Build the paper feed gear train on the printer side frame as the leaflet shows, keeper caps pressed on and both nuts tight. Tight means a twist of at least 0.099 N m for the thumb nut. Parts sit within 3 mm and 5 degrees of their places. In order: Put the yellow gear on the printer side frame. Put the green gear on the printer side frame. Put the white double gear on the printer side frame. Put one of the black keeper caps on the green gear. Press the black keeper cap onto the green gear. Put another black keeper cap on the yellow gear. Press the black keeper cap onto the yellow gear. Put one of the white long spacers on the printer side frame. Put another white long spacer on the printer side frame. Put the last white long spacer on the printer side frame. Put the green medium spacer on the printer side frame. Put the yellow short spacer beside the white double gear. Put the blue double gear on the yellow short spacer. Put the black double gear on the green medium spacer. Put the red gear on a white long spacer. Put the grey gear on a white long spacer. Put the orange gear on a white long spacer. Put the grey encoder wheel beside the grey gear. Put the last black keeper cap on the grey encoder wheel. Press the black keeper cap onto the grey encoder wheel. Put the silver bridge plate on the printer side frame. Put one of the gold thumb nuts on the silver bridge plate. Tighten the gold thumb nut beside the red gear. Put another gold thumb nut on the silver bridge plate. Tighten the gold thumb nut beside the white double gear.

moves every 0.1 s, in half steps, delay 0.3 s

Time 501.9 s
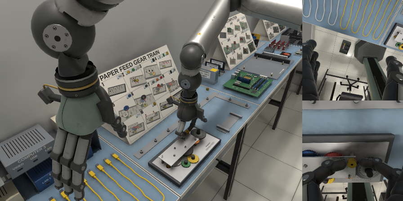C533 R524639406500600501556499583021t500480629i523601630m500518631r477600632e564527453 L469573319500600500549500587126t500576645i523426647m500426647r477426647e520475265

R502498500500406500500
R500498500500404500500
R500498500500416500500
R502498500500436500500
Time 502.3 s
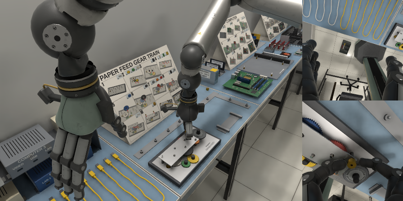C533 R523639406500600500481500598021t500480629i523602629m500518631r477599632e562521450 L469573319500600500549500587126t500576645i523426647m500426647r477426647e520475265

R502498502500460500500
R502498502500482500500
hold
hold
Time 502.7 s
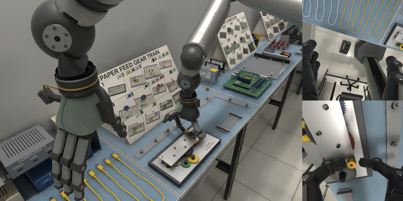C533 R523639406500600500432500573021t500480629i523602629m500518631r477599632e561518447 L469573319500600500549500587126t500576645i523426647m500426647r477426647e520475265

R504500500t500504500m500496500r500504497
Rt500505500m500495500
Rm500495500
Rt500499500m500495500
Rm500495500
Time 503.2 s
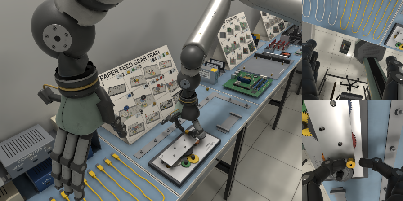C533 R523639406500600500429500570020t500480629i523602629m500518631r477599632e561518447 L469573319500600500549500587126t500576645i523426647m500426647r477426647e521475265

Rm500498500
Rt500502498i500499501m500498498r500499501
Rt500504498i500496504m500498498r500495504
Rt500505498i500494505m500497498r500494505
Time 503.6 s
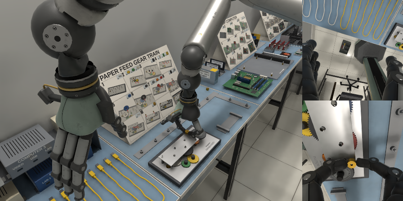C533 R523639406500600500429500570013t500482629i523602629m500513631r477602629e561518447 L469573319500600500549500587126t500576645i523426647m500426647r477426647e521475265

Rt500504499i500494505r500494505
R502498500500510502500i500494505r500494505
R502498500500528502500i500494505r500494505e500502502
R504498502500552500500i500494504r500496503e500508506
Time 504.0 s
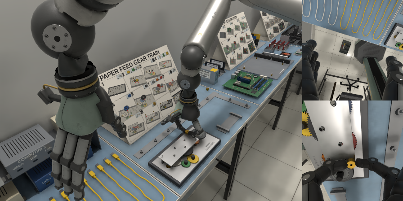C533 R523639406500600500429500570012t500482628i523600632m500512630r477599632e561518447 L469573319500600500549500587126t500576645i523426647m500426647r477426647e521475265

R504498502500576500500i500499501m500496498r500499500e503518512
R504498502500590500500e505524516
R504498500500594500500i500499500e507524516
R504498500500594500500i500500499e505522514
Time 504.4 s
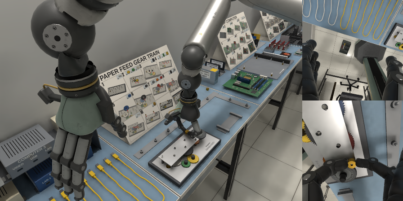C533 R523639406500600500445500583011t500483629i523592638m500512630r477593637e561518448 L469573319500600500549500587126t500576645i523426647m500426647r477426647e520475265

R504498500500594500500
R504498500500594502500i500497502
R504498500500594502500i500495503
R504498498500584500500
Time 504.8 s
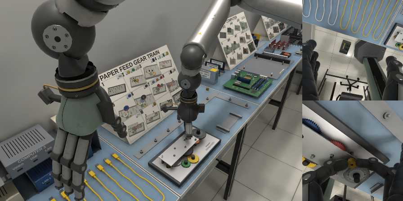C533 R523639406500600500510500599011t500483629i523591638m500512630r477589640e563523451 L469573319500600500549500587126t500576645i523426647m500426647r477426647e521476265

R504500498500566500500
R502498500500542500500
R502498500500518500500
hold
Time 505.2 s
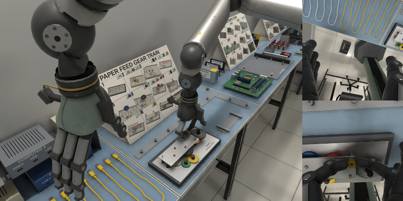C533 R524639406500600500570500571011t500483629i523588640m500512630r477589640e564528454 L469573319500600500549500587126t500576645i523426647m500426647r477426647e520475265

hold
Rt500502499m500497498r500504497
Rt500501500m500499500r500501499
Rt500499500m500501500r500501500
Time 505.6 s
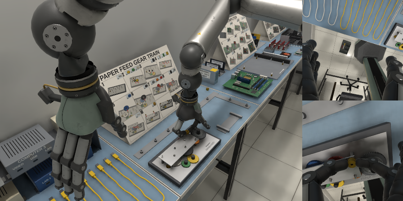C533 R524639406500600500582500557011t500483629i523587640m500512630r477589640e564530455 L469573319500600500549500587126t500576645i523426647m500426647r477426647e520475265

hold
Rt500498500m500501500
hold
Rt500497500m500503500r500499501
Rt500497500m500504500
Rt500498500i500501499r500499500
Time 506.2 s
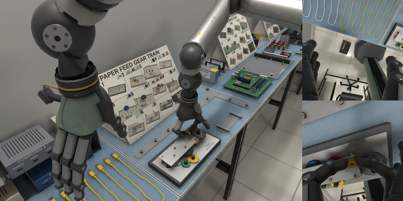C533 R524639406500600500582500557014t500482629i523587640m500514631r477589640e564530455 L469573319500600500549500587126t500576645i523426647m500426647r477426647e520475265

Ri500508495r500507495
R504500500500496500500i500512492r500509494
R504500500500480500500i500512492m500501500r500511492
R502500500500460500500i500508494e496486494
R502498500500436500500i500505496e495480490
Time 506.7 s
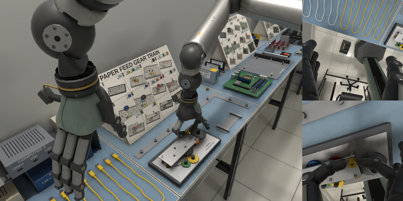C533 R524639406500600500582500557020t500480629i523588639m500518631r477589640e564530455 L469573319500600500549500587126t500576645i523426647m500426647r477426647e520475265

R502498502500416500500r500504496e495478490
R502498502500408500500i500502498r500504497e497480490
R500498502500406500500e495478488
R500500500500406500500r500504496e495480486
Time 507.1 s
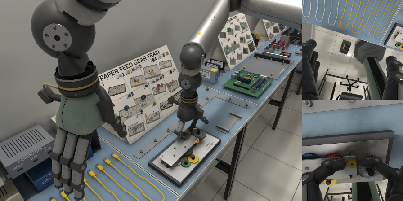C533 R524639406500600500563500578021t500479629i523600631m500518631r477599633e564527453 L469573319500600500549500587126t500576645i523426647m500426647r477426647e520475265

R498496500498406500500r500502498e493478486
R502498500500406500500e493480486
R502498500500410502500e493478484
R504500498500426500500
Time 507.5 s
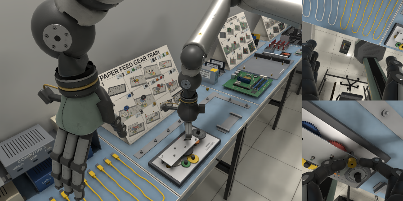C533 R523639406500600500498500600022t500479629i523602629m500518631r477602630e563522451 L469573319500600500549500587126t500576645i523426647m500426647r477426647e521476265

R502498500500446500500
R502498502500470500500
hold
hold
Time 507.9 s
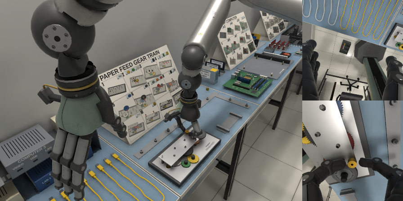C533 R523639405500600500439500579022t500479629i523602629m500518631r477603629e561518448 L469573319500600500549500587126t500576645i523426647m500426647r477426647e520475265

Rt500502500m500498500
R500500500t500505500m500495500
Rm500495500
Rt500504500m500495500
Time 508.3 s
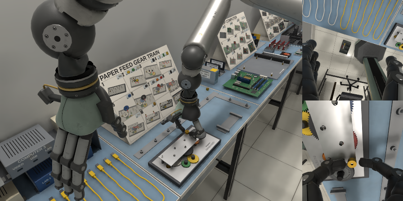C533 R523639406500600500429500570021t500479629i523602629m500518631r477603629e561517447 L469573319500600500549500587126t500576645i523426647m500426647r477426647e520475265

Rt500499500m500494500
R502498502
Rt500500499i500499501m500497498r500499501
Rt500503498i500495504m500497497r500494505
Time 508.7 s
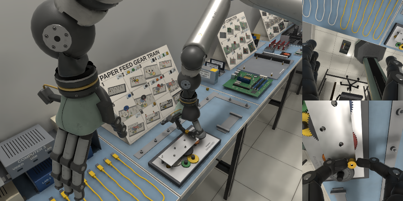C533 R523639405500600500429500570013t500483629i523602629m500513631r477603629e561517447 L469573319500600500549500587126t500576645i523426647m500426647r477426647e520475265

Ri500494505
Rt500504499i500494505m500496498r500494505
Ri500494505r500494505
Ri500494505r500494505
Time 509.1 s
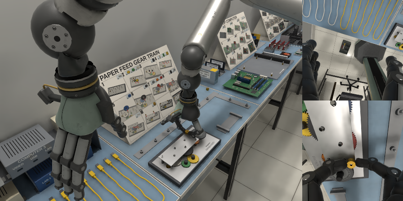C533 R523639406500600500429500570012t500482629i523600631m500512631r477600631e561517447 L468573319500600500549500587126t500576645i523426647m500426647r477426647e520475265

R502498500500504500500i500493505r500494504
R502498502500520500500i500496503r500497502
R502498502500540500500
R504498502500564502500i500499501r500498501
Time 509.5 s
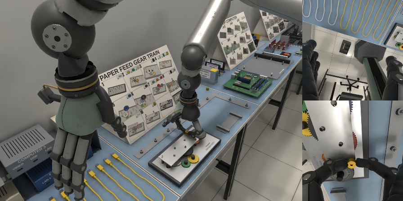C533 R523639405500600500430500571011t500483629i523592638m500512631r477593637e561517447 L469573319500600500549500587126t500576645i523426647m500426647r477426647e520475265

R504498502500584502500
R504498500500592500500i500501499
R502498500500594500500i500503498r500497501
R504500500500594500500
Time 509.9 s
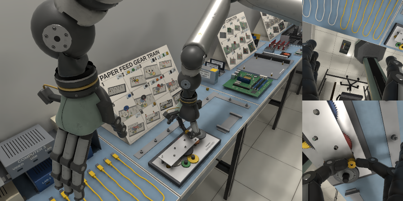C533 R523639406500600500459499591011t500483629i523590639m500512631r477590639e562519449 L469573319500600500549500587126t500576645i523426647m500426647r477426647e520475265

R504498500500594500500i500500499e505520510
R504498500500594500500i500501499e504518508
R504498498500592502500e505520510
R504498498500576502500i500497502e502518508
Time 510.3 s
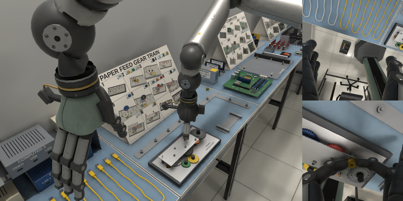C533 R523639406500600500527500596011t500483629i523593637m500512631r477586640e563525452 L469573319500600500549500587126t500576645i523426647m500426647r477426647e520475265

R504498500500554500500
R502498500500528500500
hold
hold
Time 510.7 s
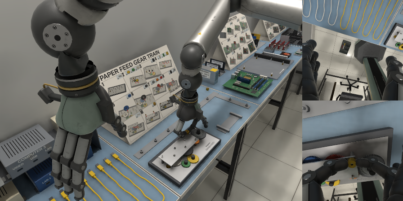C533 R524639406500600500580500560011t500483629i523590639m500512631r477586640e564529454 L469573319500600500549500587126t500576645i523426647m500426647r477426647e521475265

Rt500502499m500496498
Rt500501500m500499500
Rt500499500m500501500
hold
Rt500498500m500501500
hold
Rt500497500m500503500
Rt500496500m500505499
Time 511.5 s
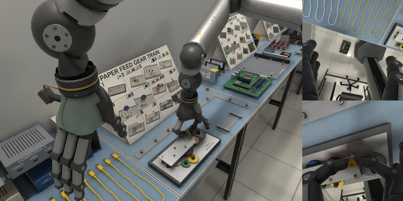C533 R524639406500600500582500557014t500482629i523589640m500514632r477586640e564529455 L469573319500600500549500587126t500576645i523426647m500426647r477426647e521475265

Rt500498500m500504499
Ri500507495r500508495
R504500500500498500500i500510493r500512492
R502500500500482500500i500511492r500513492
R502498502500460500500i500508493r500509493
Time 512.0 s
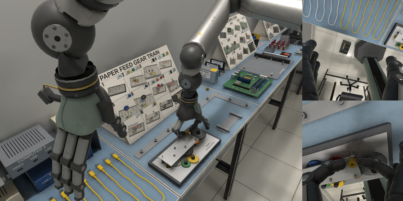C533 R524639406500600500582500557021t500479629i523589640m500518631r477586640e564529455 L469573319500600500549500587126t500576645i523426647m500426647r477426647e520475265

R502498502500434500500i500505496r500506496
R502498502500416500500i500503497
R500498500500408500500r500502498e493476486
R502500500500406500500i500504497e493476484
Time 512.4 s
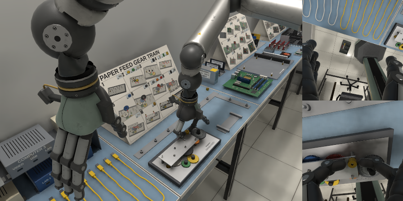C533 R524639406500600500563500578021t500479629i523599632m500518631r477600631e564528454 L469573319500600500549500587126t500576645i523426647m500426647r477426647e520475265

R502498500500406500500e493478486
R502498500500406500500e493478486
R500498502500406500500i500501499e495478484
R502500500500410500500e495480484
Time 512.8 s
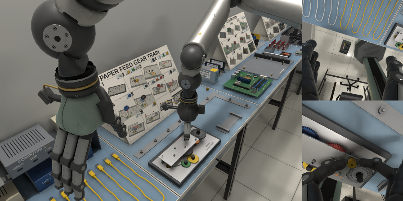C533 R524639406500600500498500600021t500479629i523602630m500518631r477602629e563523451 L469573319500600500549500587126t500576645i523426647m500426647r477426647e520475265

R502496500500426500500
R500496500500446500500
R502500500500472500500
hold
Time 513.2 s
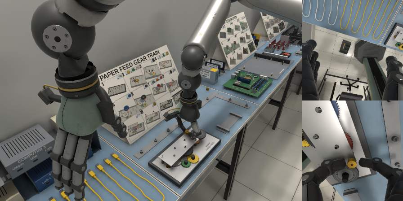C533 R523639406500600500438500578021t500479629i523603629m500518631r477602629e561518448 L468573319500600500549500587126t500576645i523426647m500426647r477426647e521475265

hold
R502498502
Rt500502500m500498500
Rt500505500m500495500
Rt500505500
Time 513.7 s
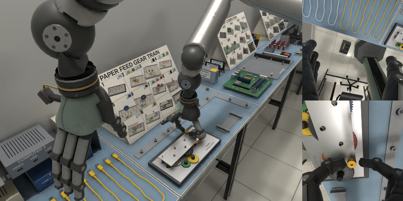C533 R523639406500600501429500570021t500479629i523603629m500518631r477602629e561517447 L469573319500600500549500587126t500576645i523426647m500426647r477426647e520475265

Rt500505500m500495500
Rt500499500m500495500
Rm500495500
Rt500501499m500498499r500500501
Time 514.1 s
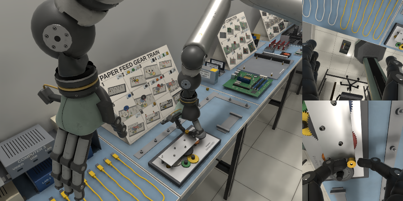C533 R523639406500600501429500570015t500482629i523603629m500515631r477602629e561517447 L469573319500600500549500587126t500576645i523426647m500426647r477426647e520475265

Rt500503498i500495504m500497497r500497502
Ri500494505m500498498r500495504
Rt500504498i500494505m500497498r500494505
Ri500494505r500496503
